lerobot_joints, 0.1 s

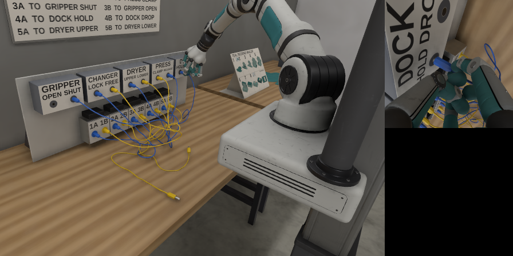R joints 37 55 63 -149 -46 -18, 728 -394 232, 49 9 -87, -70 63 -33, 30, tips 0 29 98, 12 3 145, 16 22 108, -2 13 146, 15 5 119. Torso joints 784. Base. Camera -82 675 593, 51 -74 -45, -80 -60 9
{"j1.pos": 37.4, "j2.pos": 54.7, "j3.pos": 62.9, "j4.pos": -148.8, "j5.pos": -45.8, "j6.pos": -18.5, "grip.pos": 19, "thumb_x.pos": 0.0, "thumb_y.pos": 28.6, "thumb_z.pos": 98.1, "index_x.pos": 11.8, "index_y.pos": 3.2, "index_z.pos": 145.2, "middle_x.pos": 15.7, "middle_y.pos": 22.1, "middle_z.pos": 108.0, "ring_x.pos": -1.6, "ring_y.pos": 12.6, "ring_z.pos": 145.5, "little_x.pos": 14.7, "little_y.pos": 4.7, "little_z.pos": 118.7, "t1.pos": 784.1, "forward.pos": 0.0, "left.pos": 0.0, "turn_left.pos": 0.0}

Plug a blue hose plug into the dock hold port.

{"j1.pos": 36.9, "j2.pos": 55.9, "j3.pos": 60.8, "j4.pos": -148.8, "j5.pos": -46.0, "j6.pos": -17.8, "grip.pos": 17, "thumb_x.pos": 0.0, "thumb_y.pos": 27.9, "thumb_z.pos": 100.4, "index_x.pos": -10.6, "index_y.pos": 1.0, "index_z.pos": 132.1, "middle_x.pos": 15.6, "middle_y.pos": 22.2, "middle_z.pos": 108.2, "ring_x.pos": 2.9, "ring_y.pos": -9.1, "ring_z.pos": 131.5, "little_x.pos": 15.9, "little_y.pos": 4.8, "little_z.pos": 117.0, "t1.pos": 784.1, "forward.pos": 0.1, "left.pos": 0.0, "turn_left.pos": 0.0}
